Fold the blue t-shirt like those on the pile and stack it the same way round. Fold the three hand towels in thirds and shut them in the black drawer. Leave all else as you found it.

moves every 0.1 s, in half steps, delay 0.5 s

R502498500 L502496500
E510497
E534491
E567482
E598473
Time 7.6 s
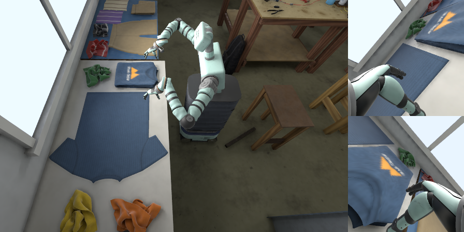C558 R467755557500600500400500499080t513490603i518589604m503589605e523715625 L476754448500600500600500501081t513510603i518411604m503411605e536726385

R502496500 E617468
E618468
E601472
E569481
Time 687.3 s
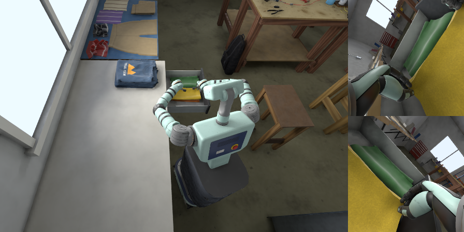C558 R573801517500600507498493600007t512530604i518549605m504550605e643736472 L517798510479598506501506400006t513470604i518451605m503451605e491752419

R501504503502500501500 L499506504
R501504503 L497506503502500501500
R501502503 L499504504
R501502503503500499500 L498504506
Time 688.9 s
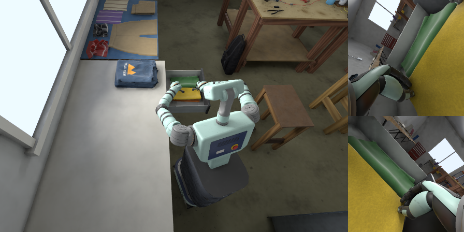C558 R573807521500599510498490599007t512530604i518550605m504550605e641740471 L515806516480597510499510401007t513470605i518451605m503450605e495753420

R499506502 L497510501
R499504502 L497510501
R500502500
R501498498m500501500 L499496497i500498501
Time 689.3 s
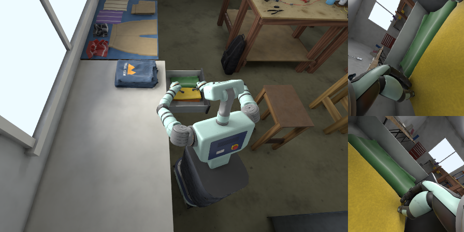C558 R574809522500599510498490599007t512530604i518549605m504549605e641741471 L515807517480597510499510401007t513471605i518451605m503450605e497754421

Rt500498500i500501501
R500498500 Lm500500501
hold
L499500496
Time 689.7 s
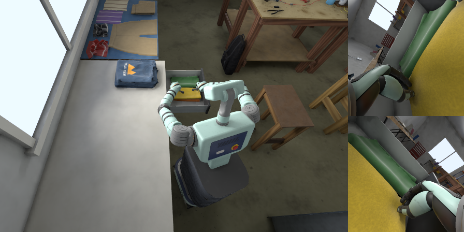C558 R573810522500599511498489599007t513530605i518549605m504549605e640742470 L515809518480597510499510401007t513471605i518451605m503451605e499754421

Ri500502500 Lt500501499i500497501
R499494497t500494500i500506500m499506500 L499498497t500504499i500494501m500496500
R499484497t500487500i500513500m499513501 L499486497t501511499i500487500m501489500
R499474497t500480499i500519499m500518500 L499476496t501518499i499480499m501482499
R499466497t500481499 L499470496498498499500t501518499i499481498
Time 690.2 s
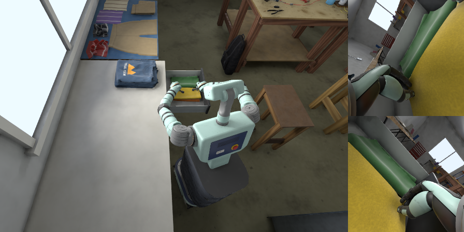C558 R573810522500599510498490599007t513529604i518549606m504549605e640742470 L515808518479597510499510401007t513471605i518451605m503451606e499754421

R501462496497498501500t500489499i500504500m501504500 L500466494t500509500i500487498m500495499
R501460496t500501500i500498500m500498500 L505462493498500499500t499500501i500499500m499501500
R501460496498500499500t500505501i500496500 L505460493498500499500i501506501
R502460494t500506501i500498500 L503460492t500497501i501507501
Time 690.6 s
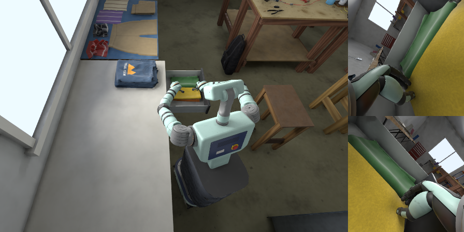C558 R573807522500599510498490599030t513519604i518561605m503561605e641740471 L515806518479597510499510401027t513480603i518440605m504440605e497753421

R498460493496500499500 L503462492497498501500
R498458493496500501500 L503462491496498501500t500499500
R502458494e503474503 L502462490496500499500t500499500i500501500
R503460492498498499500 L503460491499500497500
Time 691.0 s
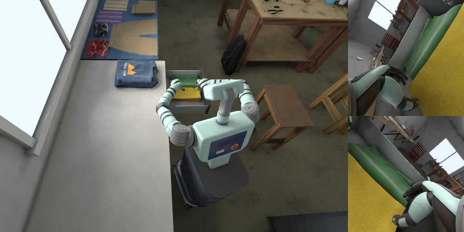C558 R574799522500600509498491600040t513512604i518565605m503565605e643736472 L515799517480598508500509400041t513487604i517432605m503435605e495751421

R503462491498496499500 L502458490499498497500
R506464489498494499500 L502460488499498496500
R507464486498494499500 L502462488499498496500
R509466486500496500500 L500462487498496495500e490482503
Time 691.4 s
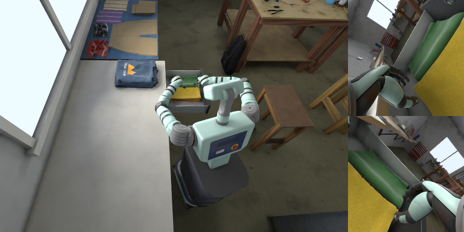C558 R574792521499600507498493600036t513515604i518564605m503564605e644733472 L516792516480598506501507400037t513485604i518436605m503436605e494749422

R509468486500496500500 L504462484
R511468487498496499500 L504466484499498497500
R512470485498496499500 L503468486499498496500
R510474484498496499500 L505470487
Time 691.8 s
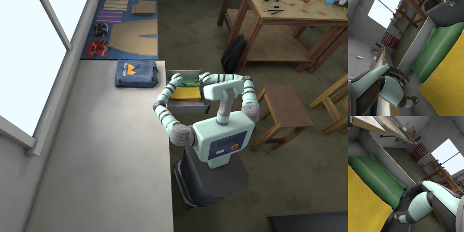C558 R575783519500600506494494600036t513515604i518564605m503564605e648726472 L516783514482598506502506400037t513485604i518436605m503436605e491746421

R509478488 L505476487499500497500
R505486493500498500500 L501486492
R501494496
hold
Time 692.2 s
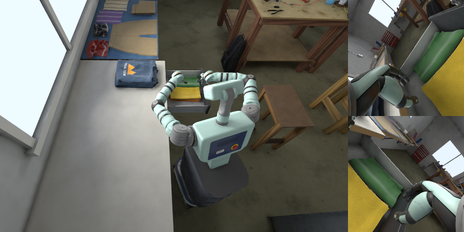C558 R577777516499600505490495599036t513515604i518564605m503564605e652723472 L517776511485599504504505400037t513485604i518436605m503436605e488743421

hold
hold
R517498494499500504500t500501500i500499500m500499500 L503476492503496499500t500502500i500498500m500498500
R533500491499502508500t500504500i500496500m500495500 L503456486503494497500t500508500i500492500m500492500
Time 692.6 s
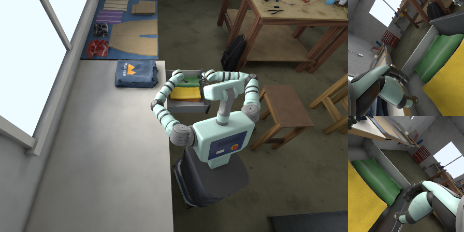C558 R578775515499600505489495599036t513515604i518564605m503564605e654721471 L518773510486599504504505400037t513485604i518436605m503436605e487742421

R540502489498502510500 L502448482504494495500t500513500i500487500m500487500
R543506488498502510500t500504500i500496500m500495500 L501448481504494495500t500514500i500486500m500486500
R543508486498502510500t500504500i500496500m500495500 L499450480506494496500t500510500
R543510486498500510500t500504500i500496500m500495500 L497454478506492496500
R545512487498500510500t500504500i500496500m500495500 L495456473504492495500
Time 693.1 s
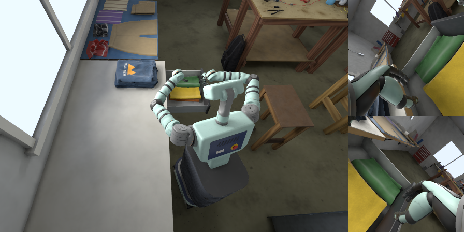C558 R581775514497600505489495599035t513516604i518563605m503563605e656721471 L518770509487599505506506400039t513486604i518435605m503435605e487742421

R546514489498502510500t500504500i500496500m500495500 L495460468504494495500
R548518490498502510500t500504500i500496500m500495500 L485464465506494496500
R548522490498500510500t500504500i500496500m500495500 L475466459505494498500
R547524487498500510500t499505500i500496500e536494473 L466466454505494498500
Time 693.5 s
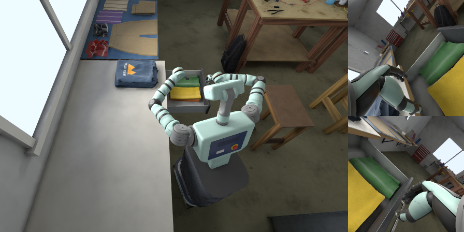C558 R590777512489599504491495599024t513520605i518558605m503557605e666721466 L518760505490599508511509401068t513501605i518420605m503420605e484739420

R545526487498502510500t499505500i500496500 L458470451503494497500
R542526490498502510500t500503499i500499500 L455472448503494497500
R537528492497500509500t501512495i500492497m500495498 L453476447505494498500
R530530494497500509500t500503500i500499500m500499500 L453478449505494498500
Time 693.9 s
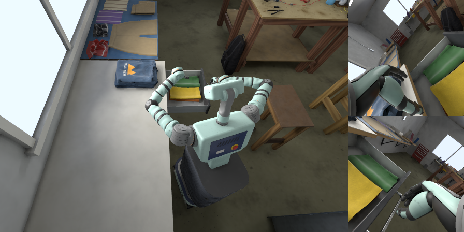C558 R600781510482598503492496600014t513525605i518553605m503551605e677721460 L516751499493599512517513402070t513502604i518420605m503419605e479737417

R521532495499502508500t501509497i500495498m500497499 L452484451503494497500
R510532495500500506500t502514494i499491496m501496498 L456488452503494497500
R501530496500500506500t500495502i500501501m500502501 L460490453504494499500
R497528497 L461490454504494501500
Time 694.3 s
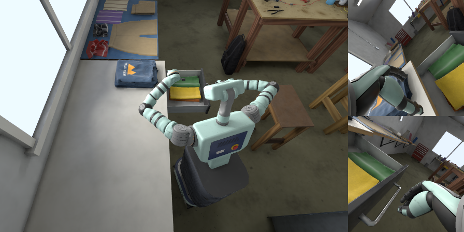C558 R610788508474597502493496600005t513531604i518549605m503548605e685720454 L507745488494599516521517404070t513502604i518420605m503419605e469735408

R499528497501500504500 L463490455502494501500
R497528497501500504500 L464492457502494501500
R495528496501500504500 L466492460502494501500
R493528495 L466494460502494501500
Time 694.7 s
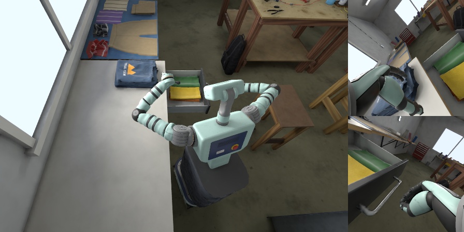C558 R613795507468595500493497600000t513539602i517546604m504544604e688723451 L497742478495598520526520406070t513502604i518420605m503419605e460734397

R491526497499500502500 L466496460501494503500
R492524499499500504500 L467498462501494503500
R490522498 L471498468502496501500
R494512498 L483498481502498501500
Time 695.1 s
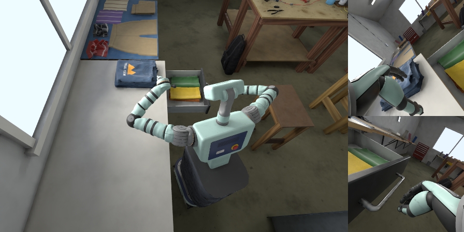C558 R613802507465594501493497600003t513531605i518547605m503547605e688728451 L489741469494597522530523407070t513502604i518420605m503419605e454732386

L496496492
hold
hold
R491496501
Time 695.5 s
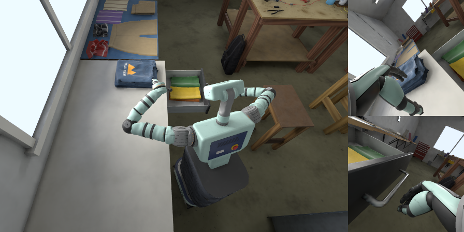C558 R610809507463593500493498600004t513531605i518547605m503547605e686734452 L481741460492597524534525409070t513502604i518420605m503419605e449729372

R484496503
R482498504
R482498502e484506513
R482496502e484504513
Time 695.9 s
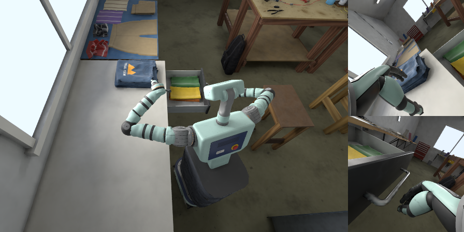C558 R610810507463593500493498600004t513531605i518547605m503547605e686735452 L480741459491597524534526409070t513502604i518420605m503419605e449728371

R480496501e483508511
R480496501e484510509
R479496499502500501500e484512509
R474496497e481512512
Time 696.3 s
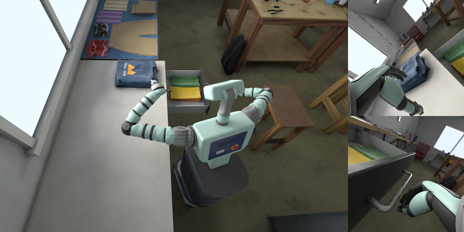C558 R606810508463593500493498600004t513531605i518547605m503547605e683736454 L480741459491597524534526409070t513502604i518420605m503419605e449728371

R469496497i501502501
R465496496
R462496495 L499498497
R457494495
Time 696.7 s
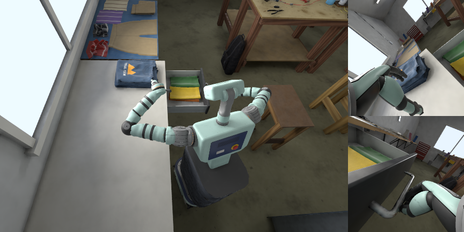C558 R603810508463593500494498600003t513531605i517546605m503547605e681737455 L481740459491597524534526409070t513502604i518420605m503419605e449728371

R455494494i500502500
R453496494
R451496495
R450494497
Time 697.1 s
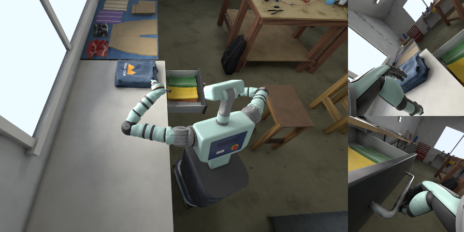C558 R596810508463593500494497600004t513531605i518547605m503547605e676740458 L480741459491597524534526409070t513502604i518420605m503419605e449728371

R450494497
R450494497e458510517
R451494495
R453496496i501502501
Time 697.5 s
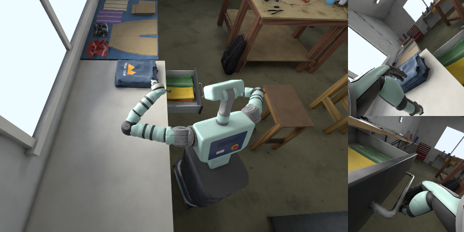C558 R586810507463593500494497600004t513531605i517547605m503547605e670744461 L480741459491597524534526409070t513502604i518420605m503419605e449728371

R453496494
R453494494
R451494493
R451496493i501500500
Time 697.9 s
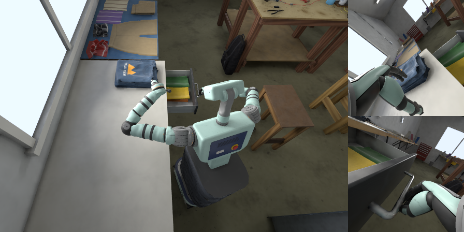C558 R577810507463593500494497600004t513531605i517547605m503547605e664746463 L480741459491597524534526409070t513502604i518420605m503419605e449728371

R452496491e455506507
R454494492i500499500
R453492494
R453492494
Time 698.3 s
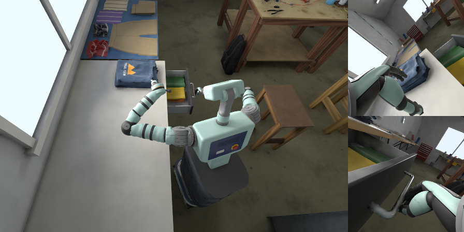C558 R567810506463593500494497600005t513531605i518549606m503547605e656749465 L480741459491597524534526409070t513502604i518420605m503419605e449728371

R451494493i500498499
R453494496
R453492496i500498499
R453494496
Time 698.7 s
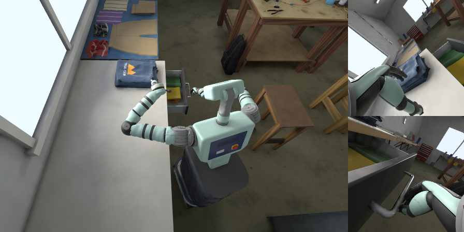C558 R557810505463593500494497600005t513531605i518549606m503547605e647751466 L480741459491597524534526409070t513502604i518420605m503419605e449728371

R451494495e447498500
R451492495
R451492493
R451492493
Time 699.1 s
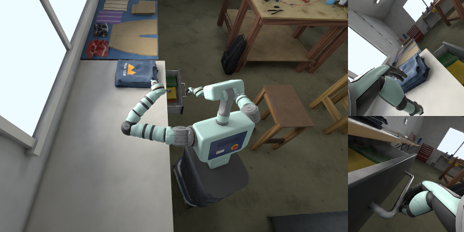C558 R546810505463593500494497600004t513531605i518547605m503547605e635753466 L480741459491597524534526409070t513502604i518420605m503419605e449728371

R453494494
R457494495i501501501
R462494495
R463494495
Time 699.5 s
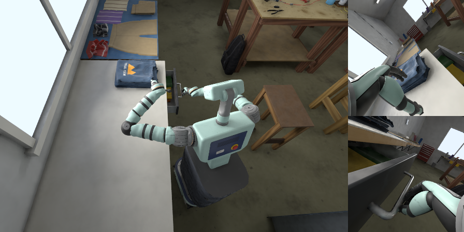C558 R537810504463593500494497600003t513531605i517547605m503547605e628753466 L480741459491597524534526409070t513502604i518420605m503419605e449728371

R467494497
R472494496
R476494496
R481494495e475492493
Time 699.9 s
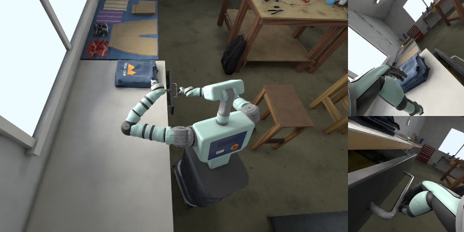C558 R527810503463593500494497600004t513531605i518547605m503547605e618754464 L480741459491597524534526409070t513502604i518420605m503419605e449728371

R487494495
R493494495i500500499
hold
hold
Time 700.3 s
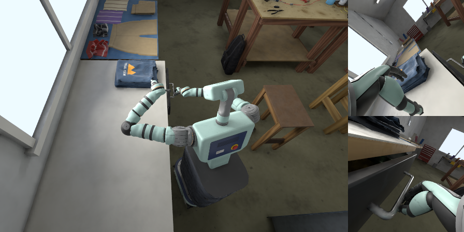C558 R520810503463593500494497600004t513531605i518547606m503547605e609753461 L480741459491597524534526409070t513502604i518420605m503419605e449728371

hold
R501494498499500502500
R499494497500500506500
R494492498500500511500
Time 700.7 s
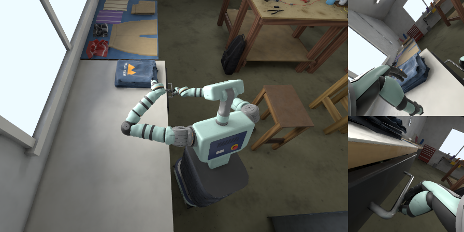C558 R518809503463593500494497600004t513531605i518547605m503547605e607752461 L480741459491597524534526409070t513502604i518420605m503419605e449728371

R494490498499500515500
R494490498499500515500
R495492496501500515500i500501501
R495494496501498515500
R495496496500498513500
R494496498498500510500
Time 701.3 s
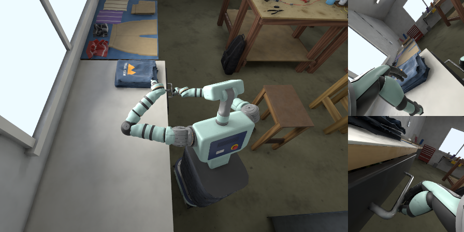C558 R517809503459591500494497600004t513531605i518547605m503547605e607753461 L480741459491597524534526409070t513502604i518420605m503419605e449728371

R494496498500500506500i500499500
R494496498
R494498498
R494498498
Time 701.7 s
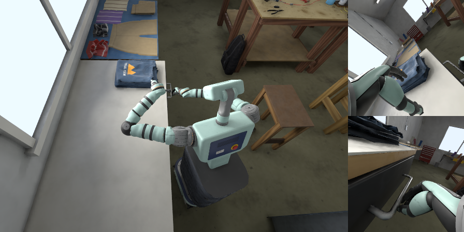C558 R515808502449586500494497600005t513531605i518549606m503547605e610755461 L480741459491597524534526409070t513502604i518420605m503419605e449728370

R494496498
R492496497
R492496497
R492496497
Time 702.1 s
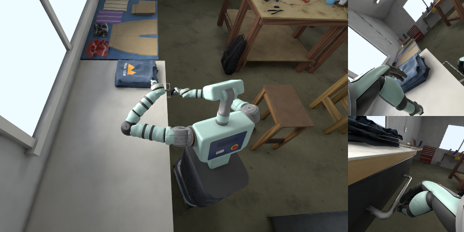C558 R513808502445584499494497600004t513531605i518548606m503547605e609756460 L480741459491597524534526409070t513502604i518420605m503419605e449728370

R491496497i501501500
R487496495
R485496495i501502500
R501496496
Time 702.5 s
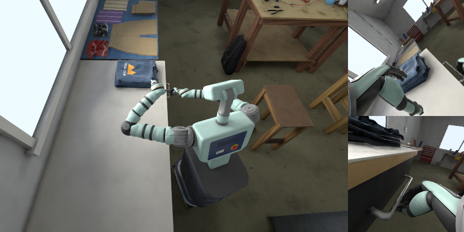C558 R512808502446584499494497600004t513531605i517547606m503547605e607756459 L480741459491597524534526409070t513502604i518420605m503419605e449728371

R502496494i501505501
Ri501504501
Ri501504501
hold
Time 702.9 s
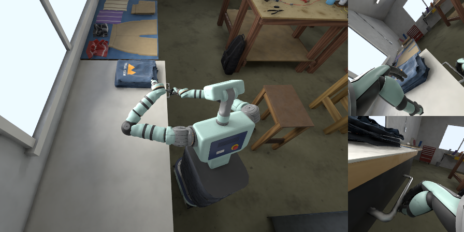C558 R511809503445584500495497600003t513531605i517545605m503547605e606756459 L481741459491597524534526409070t513502604i518420605m503419605e449728371

Ri501504502
R506494496
R520490497i502504502
R533490502
